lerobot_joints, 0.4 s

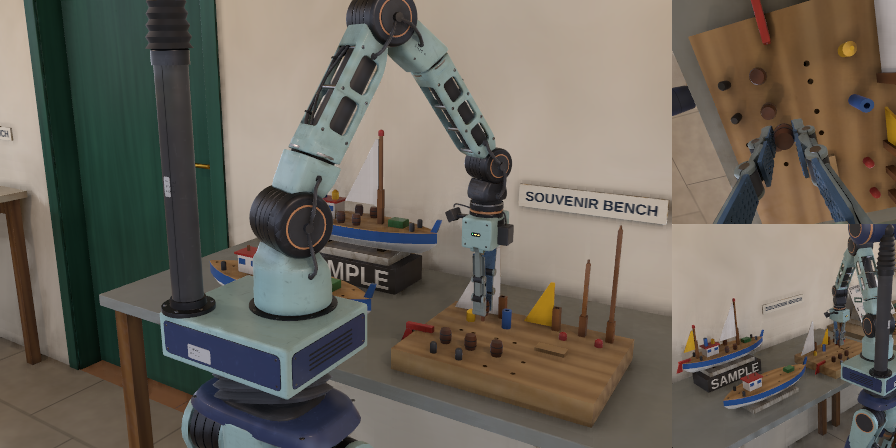R joints 24 24 -3 120 2 36 -119, 401 -186 97, 1 -1 -100, 100 1 1, 22. Torso joints 445. Base. Camera -812 -680 609, 79 55 -26, 57 -82 -1
{"j1.pos": 23.8, "j2.pos": 23.9, "j3.pos": -3.1, "j4.pos": 119.8, "j5.pos": 1.9, "j6.pos": 35.8, "j7.pos": -118.8, "grip.pos": 16, "t1.pos": 444.7, "forward.pos": 0.0, "left.pos": 0.0, "turn_left.pos": 0.0}

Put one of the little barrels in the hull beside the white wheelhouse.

{"j1.pos": 11.2, "j2.pos": 21.2, "j3.pos": -1.3, "j4.pos": 121.6, "j5.pos": 0.8, "j6.pos": 37.0, "j7.pos": -103.6, "grip.pos": 9, "t1.pos": 444.9, "forward.pos": -0.1, "left.pos": 0.1, "turn_left.pos": 0.0}
